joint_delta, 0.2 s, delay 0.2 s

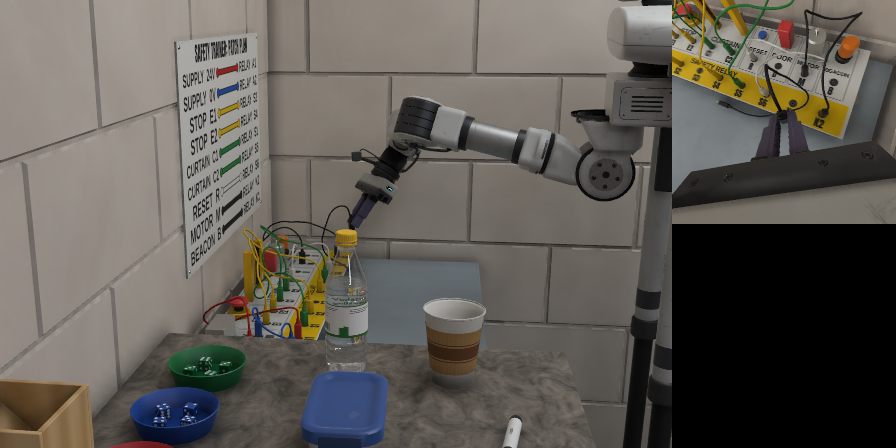R joints -2 104 108 88 -74 -92 -124, 781 -277 147, 47 37 -80, 62 -78 0, 12. Torso joints 687. Base. Camera 363 1634 641, 23 -94 -25, -97 -24 0

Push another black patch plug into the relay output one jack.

R557432567369551505472488 T501 B500500500
